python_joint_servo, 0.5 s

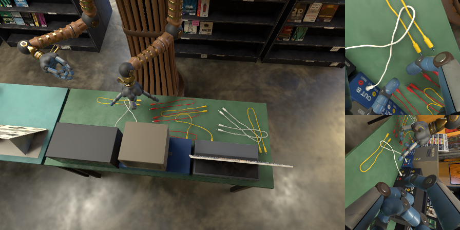R joints -46 -9 92 100 78 -116 -32, 444 -377 1041, 33 86 -40, 87 -10 49, 0, tips 0 17 153, 17 0 179, 0 -24 111, -17 0 179. L joints -9 -1 -22 103 -7 -93 43, 521 8 889, 20 2 -98, -96 -21 -20, 26, tips 0 23 163, 146 0 158, 0 -22 162, -144 0 159. Torso joints 589. Base. Camera 1104 346 2061, -41 -7 -91, -11 99 -3
right.servo_j([-0.794, -0.158, 1.602, 1.743, 1.356, -2.017, -0.565])
right.gripper.move(0.000)
right.move_thumb(0.000, 0.017, 0.153)
right.move_index(0.017, 0.000, 0.179)
right.move_middle(0.000, -0.024, 0.111)
right.move_ring(-0.017, 0.000, 0.179)
left.servo_j([-0.163, -0.012, -0.387, 1.798, -0.123, -1.618, 0.744])
left.gripper.move(0.026)
left.move_thumb(0.000, 0.023, 0.163)
left.move_index(0.146, 0.000, 0.158)
left.move_middle(0.000, -0.022, 0.162)
left.move_ring(-0.144, 0.000, 0.159)
torso.move(0.589)
base.move(0.000, 0.000, 0.000)

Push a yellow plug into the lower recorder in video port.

right.move_thumb(0.000, 0.019, 0.151)
right.move_index(0.017, 0.001, 0.179)
right.move_middle(0.000, -0.026, 0.113)
left.servo_j([-0.132, -0.020, -0.352, 1.779, -0.027, -1.731, 0.513])
left.move_ring(-0.146, 0.000, 0.157)
